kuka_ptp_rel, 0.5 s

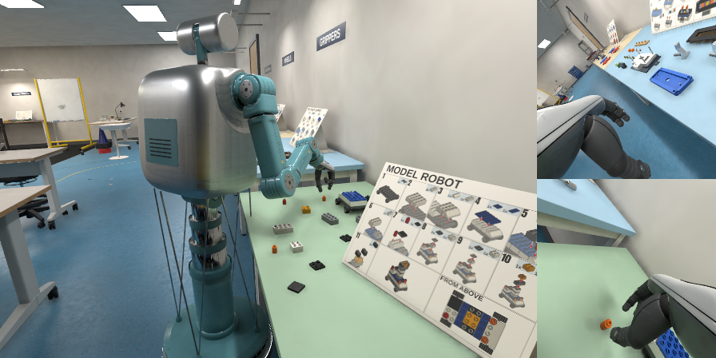R joints -1 15 -4 121 -5 -80 32, 421 -296 60, 0 -1 -100, 92 -38 1, 20, tips 15 22 124, 15 71 126, 6 43 74. L joints 25 57 -22 135 27 -108 78, 410 350 209, 0 1 -100, -78 -63 -1, 75, tips 15 -2 124, 23 -92 125, 6 -92 125. Torso joints 330. Base. Camera -719 -876 458, 76 59 -27, 60 -80 -4

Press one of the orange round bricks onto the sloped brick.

R: PTP_REL {A1 -0.33, A2 0.33, A3 -0.36, A4 -2.12, A5 1.08, A6 2.46, A7 -0.71}
R: GRIP(20.1)
R: SET_thumb({thumb_x 1.2, thumb_y 0.0, thumb_z 0.1})
L: GRIP(74.8)
